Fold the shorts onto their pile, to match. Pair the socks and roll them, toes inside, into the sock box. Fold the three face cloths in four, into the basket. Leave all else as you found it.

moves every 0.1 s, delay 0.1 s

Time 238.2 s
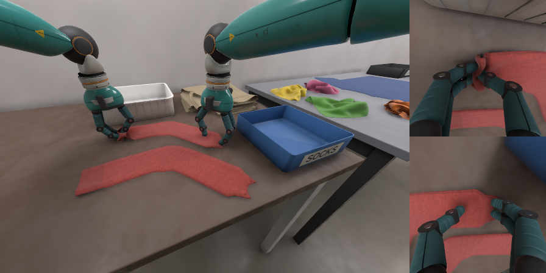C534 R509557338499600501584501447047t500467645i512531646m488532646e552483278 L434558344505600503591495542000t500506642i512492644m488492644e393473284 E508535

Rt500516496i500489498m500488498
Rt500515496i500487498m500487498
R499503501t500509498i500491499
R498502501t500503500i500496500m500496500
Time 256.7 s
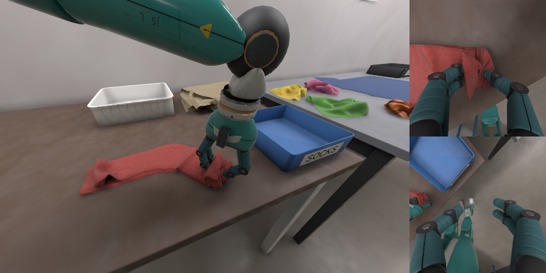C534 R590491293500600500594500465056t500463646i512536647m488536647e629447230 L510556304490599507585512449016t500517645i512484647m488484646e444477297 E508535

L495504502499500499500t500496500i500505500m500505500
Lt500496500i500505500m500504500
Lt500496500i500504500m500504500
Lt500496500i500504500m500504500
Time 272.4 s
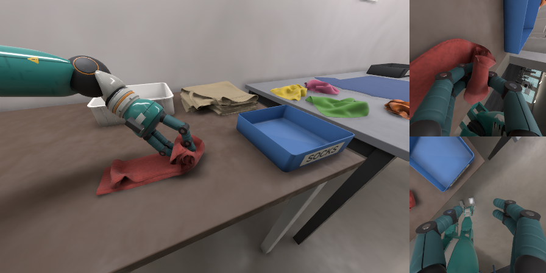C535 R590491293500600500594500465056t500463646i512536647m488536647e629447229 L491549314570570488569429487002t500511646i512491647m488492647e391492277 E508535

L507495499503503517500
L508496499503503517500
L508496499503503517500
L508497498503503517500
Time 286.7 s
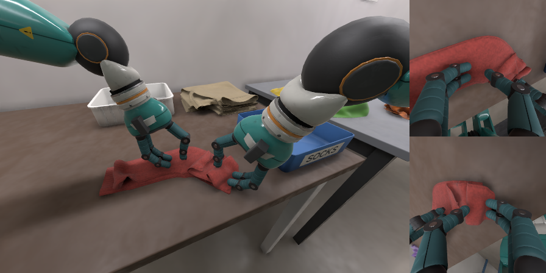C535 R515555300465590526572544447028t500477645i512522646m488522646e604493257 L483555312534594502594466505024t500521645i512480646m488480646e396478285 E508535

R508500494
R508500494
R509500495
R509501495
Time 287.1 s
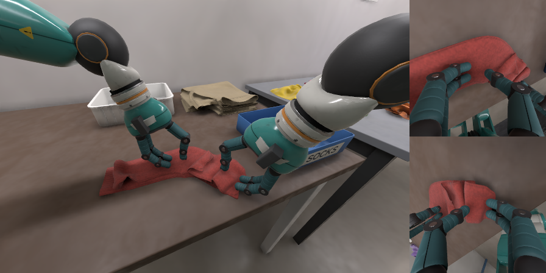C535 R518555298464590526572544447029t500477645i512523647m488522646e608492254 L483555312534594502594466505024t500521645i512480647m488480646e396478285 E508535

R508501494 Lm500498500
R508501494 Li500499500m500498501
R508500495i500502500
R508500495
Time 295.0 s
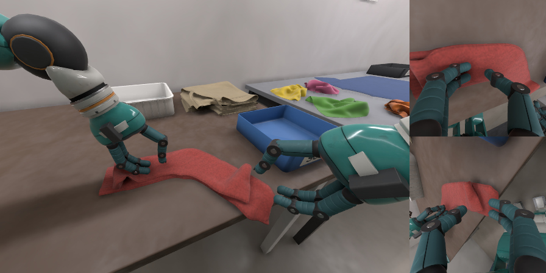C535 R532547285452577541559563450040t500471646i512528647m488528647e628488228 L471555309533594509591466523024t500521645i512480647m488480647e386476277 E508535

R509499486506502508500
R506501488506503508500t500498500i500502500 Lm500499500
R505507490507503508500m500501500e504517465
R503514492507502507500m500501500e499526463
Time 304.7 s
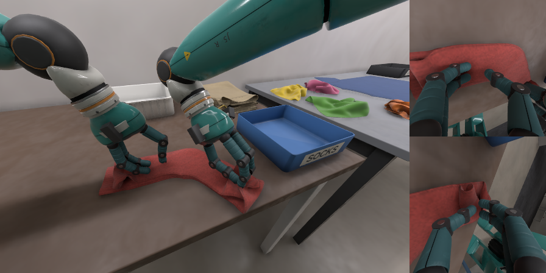C535 R518552296548579462561439450007t500487645i512511646m488511646e546476279 L471555309533594509591466523024t500521645i512480647m488480646e386476278 E508535

R499495501510500513500t500493500i500508500m500508500
R498495501510500513500t500497500i500504500m500503500
R498495501509500513500t500495500i500506500m500505500
R499495501509500513500t500496500i500504500m500504500
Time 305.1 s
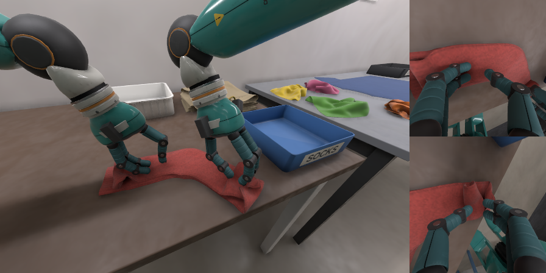C535 R517551296532591475571460443019t500481645i512518646m488518646e561469280 L471555309533594509591466523024t500521645i512480647m488480646e386476278 E508535

R500495500510500513500t500496500i500504500m500504500
R501495499510500513500 Lm500498501
R503496498508500511500
R506497497507499510500t500499500i500501500m500502500
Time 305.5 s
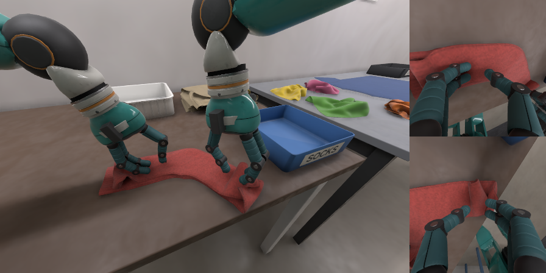C535 R517549296515598489577482439027t500477645i512522647m488521646e574465278 L471555309533594509591466523024t500521645i512480647m488480647e386476278 E508535

R510497495507499510500t500499500m500501500
R513497493507500509500
R513497492506500509500
R512498492506499509500t500499500i500501500m500501500
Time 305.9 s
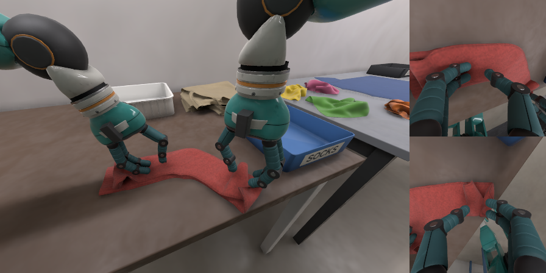C535 R521548294501600500579499439028t500477645i512522647m488522646e588464273 L471555309533594509591466523024t500521645i512480647m488480647e386476278 E508535

R511499494507499509500
R508499495506500509500
R504499497504500506500 Lm500499500
hold
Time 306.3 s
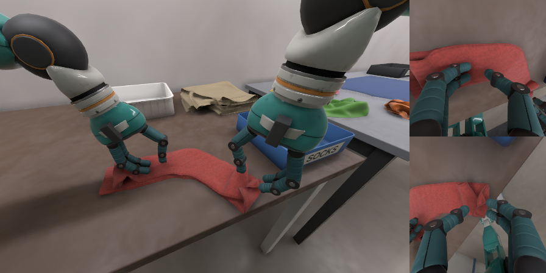C535 R525547292489599508579514440030t500476646i512523647m488523646e599464268 L471555309533594509591466523024t500521645i512480647m488480647e386476278 E508535

hold
R500506499500503501500
R500512497501506502500t500501500i500499500
R500515496502507503500m500499500e503508498
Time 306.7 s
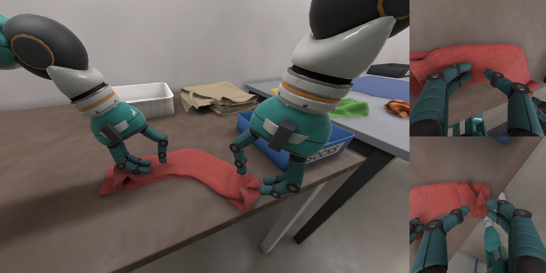C535 R525550291488599510576516437030t500476646i512523647m488523646e600466267 L471555309533594509591466523024t500521645i512480647m488480646e386476278 E508535

R500513496503506503500e503508497 Lm500499501
R500510498502504502500
R500507499
R500506500
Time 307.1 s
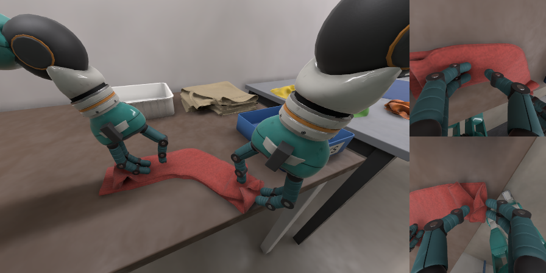C535 R524554290485598513571520433028t500477645i512522647m488522646e601469266 L471555309533594509591466523024t500521645i512480647m488480647e386476278 E508535

R500506500
R500506500
R500505500
R499503501t500504499i500497499m500498499
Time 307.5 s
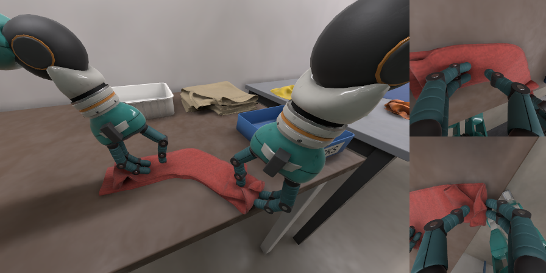C535 R524557290485598513571520433028t500477645i512522647m488522646e600471266 L471555309533594509591466523024t500521645i512480647m488480647e386476278 E508535

Rt500503500i500497500m500497500
R499500502t500505498i500497499m500497499
R499499502t500510497i500492498m500492498 Lm500498500
R498499502499500499500t500517494i500487496m500487496
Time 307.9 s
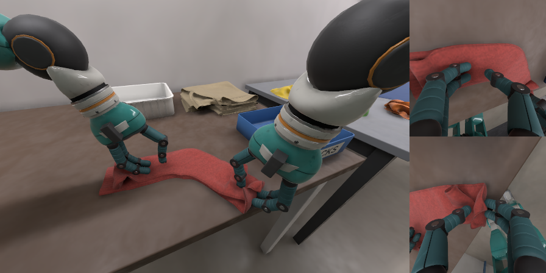C535 R524557291485598513571520433019t500482644i512518646m488519645e600471267 L471555309533594509591466523024t500521645i512480647m488480647e386476278 E508535

R498499502497500497500t500501501i500498501m500498501
R498499502496500495500t500500501i500499501m500499501
R498499502496500495500t500506499i500494499m500494499
R498499502496500495500t500514494i500488496m500488496
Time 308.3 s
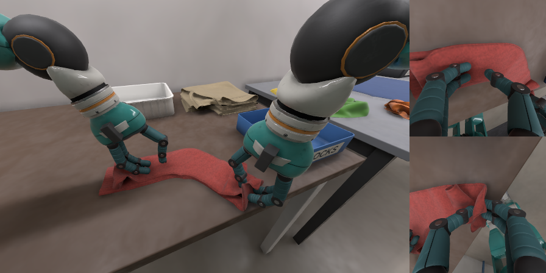C535 R523556292491599508572512432007t500489643i512512645m488513645e596470269 L471555309533594509591466523024t500521645i512480647m488480646e386476278 E508535

R498499501496500496500t500512495i500490496m500490496
Rt500504499i500496499m500496499
R500500500499500499500t500501500i500499500m500499500
Rt500499502i500500501m500501501 Li500498500
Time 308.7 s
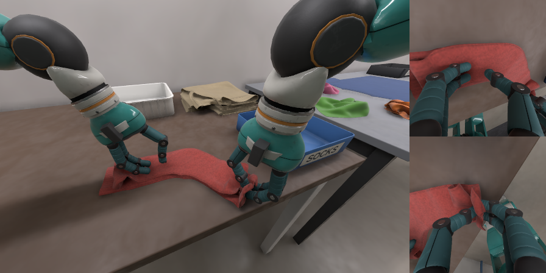C535 R523556292495600505573507432000t500494642i512508644m488508644e593469271 L471555309533594509591466523024t500521645i512480647m488480646e386476278 E508535

Rt500497502i500501501m500501501
Rt500497502i500501501m500502501
Ri500501501m500501501
Rt500498501i500502501m500501501
Rt500498501m500501501 Lm500499501
Rt500498501
hold
Li500499501
hold
Rm500501500
Rt500499500
Rt500501500i500499500m500499500
R499500501t500507497i500494498m500494498
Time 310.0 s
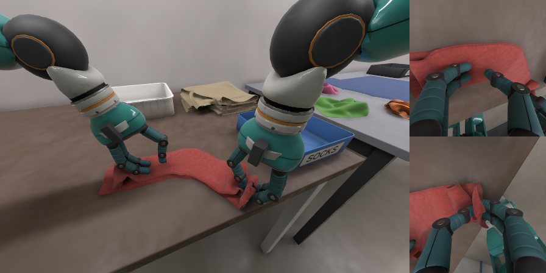C535 R523556292495600504573507432004t500489645i512510646m488512646e593469271 L471555309533594509591466523024t500521645i512480647m488480647e386476278 E508535

Rt500515493i500488495m500488495 Li500498501
R499500501t500520489i500484493m500484493
R499500501499500499500m500486494 Lm500498500
R499499501495500495500
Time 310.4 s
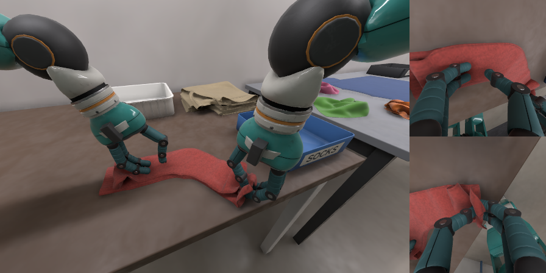C535 R523556292496600504573506432000t500495643i512506645m488507645e592469271 L471555309533594509591466523024t500521645i512480647m488480647e386476278 E508535

R499497502491499490500
R498495502489499487500i500486494 Lm500499500
R498494502489499487500
R498495501489499487500m500487494
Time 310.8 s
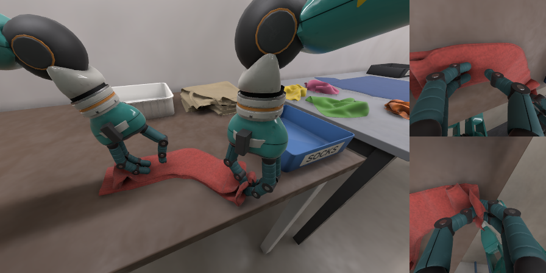C535 R522554292512599489573484433000t500494643i512506645m488506645e581468276 L471555309533594509591466523024t500521645i512480647m488480646e386476278 E508535

R498497502489499487500
R497499503489499488500 Li500498500
R496500504489499488500
R495501505490500488500
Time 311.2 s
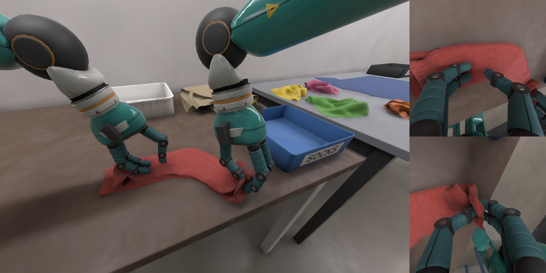C535 R522553293530592473568460439000t500494643i512506645m488506645e567470279 L471555309533594509591466523024t500521645i512480646m488480646e386476278 E508535

R493502506490500488500 Lm500499501
R493502507490499488500
R493502507490499488500
R493502507490499488500 Li500498501
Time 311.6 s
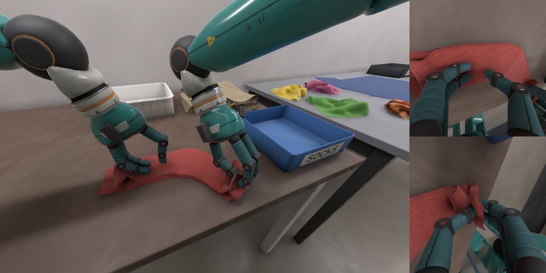C535 R519553296545580459559439447000t500494643i512506645m488506645e548476279 L471555309533594509591466523024t500521645i512480646m488480647e386476278 E508535

R494503506490499488500
R496503505491499489500
R498503502493500491500
R499501502498499496500t500515492i500487494m500488494
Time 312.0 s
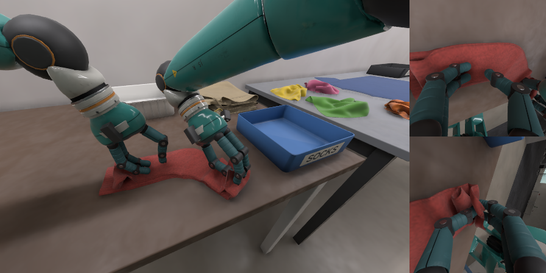C535 R517554297556565449549424457000t500495643i512506645m488506645e525488270 L471555309533594509591466523024t500521645i512480647m488480647e386476278 E508535

R498499503503499502500t500507497i500495498m500495498e508486508
R499498504507500506500t500495501i500505501m500505501
R499497502508501509500t500490503i500509502m500508502 Lm500498500
R498497501510500512500t500487503i500511502m500511502
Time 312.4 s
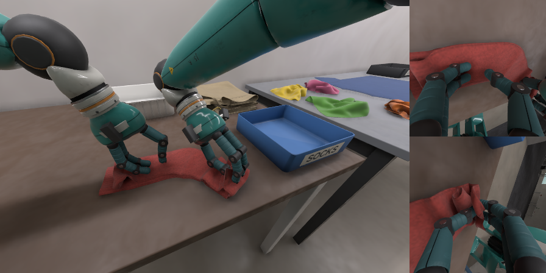C535 R516553298552573455555431452001t500491644i512509646m488510646e533479275 L471555309533594509591466523024t500521645i512480647m488480647e386476278 E508535

R497498502511500514500t500490502i500508501m500508501
R496499502512500515500t500493500i500506500m500506500
R496499503512500515500t500496500i500503500
R497499502512500515500t500495500i500503500m500503500
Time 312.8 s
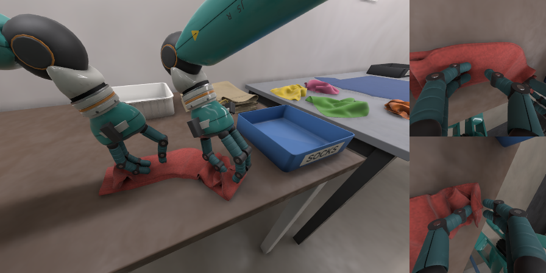C535 R515553299535589470567454442020t500481645i512518647m488518646e550468280 L471555309533594509591466523024t500521645i512480647m488480646e386476278 E508535

R497499503512500515500e534480502
R498500502511500515500t500496500i500502500m500502500
R499501500510500513500t500499500i500502500 Lm500498501
R501502499509500511500t500499500i500502500m500502500
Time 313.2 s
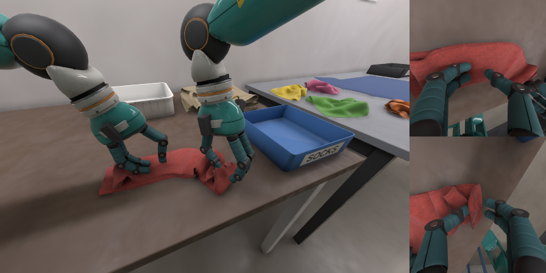C535 R513553300516598487575479437026t500477645i512520647m488520647e564461280 L471555309533594509591466523024t500521645i512480647m488480646e386476278 E508535

R502502499509500511500
R502503498509500511500t500499500i500502500m500502500 Lm500499501
R502503498509500511500m500502500
R501502498506500509500
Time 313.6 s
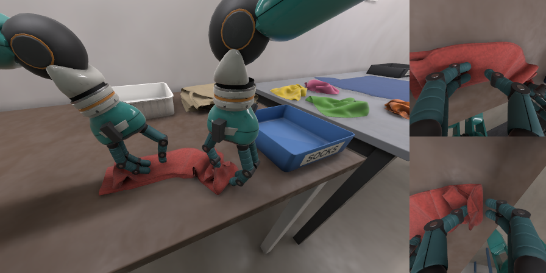C535 R514554300500600501576500436028t500477645i512522647m488522647e575459278 L471555309533594509591466523024t500521645i512480647m488480647e386476278 E508535

R501501499503500505500
R500500500
hold
hold
R500502500500501500500
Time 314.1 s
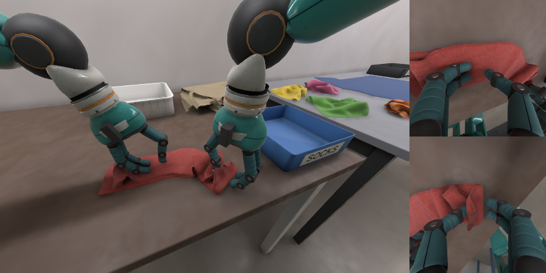C535 R514555300496600503576506436029t500476645i512523647m488523647e578459277 L471555309533594509591466523024t500521645i512480647m488480647e386476278 E508535

R500504500
R501506500500501500500
R501505500501501501500i500499500
R501503500t500504499i500496499m500497499
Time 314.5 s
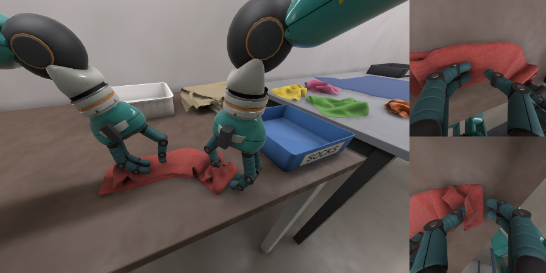C535 R514556300495600504575506435029t500476645i512523647m488523647e578460277 L471555309533594509591466523024t500521645i512480647m488480647e386476278 E508535

R502501499t500503500i500496500m500497500 Lm500498500
R502501498500500501500t500504499i500496499m500496499
R502501498501500501500t500510497i500492498m500492498 Li500499500
R502501498t500500501i500499500m500499500
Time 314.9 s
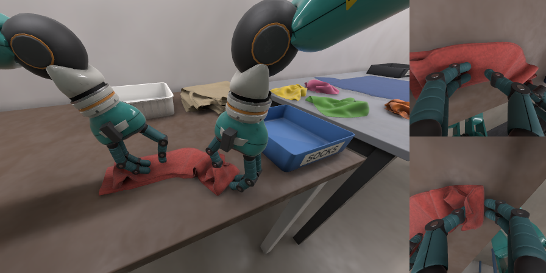C535 R515557299494600505575508434022t500480645i512519646m488520646e580460277 L471555309533594509591466523024t500521645i512480647m488480647e386476278 E508535

R503500498t500507498i500494498m500495499
R503500499501500501500t500514495i500488496m500489497 Lm500499500
R502501499t500520490i500483493m500484494
R502501498t500517492i500486495m500486495
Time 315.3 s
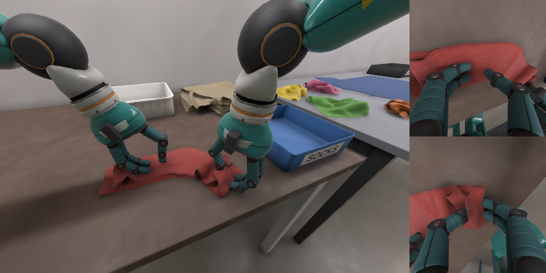C535 R516557299493600507575510435003t500491641i512510644m488512644e581460276 L471555309533594509591466523024t500521645i512480646m488480646e386476278 E508535

R502500498500500501500t500512495i500489496m500489496
R502500498
R502500498i500489496
R503500498t500513494i500488496m500489496 Lm500499501
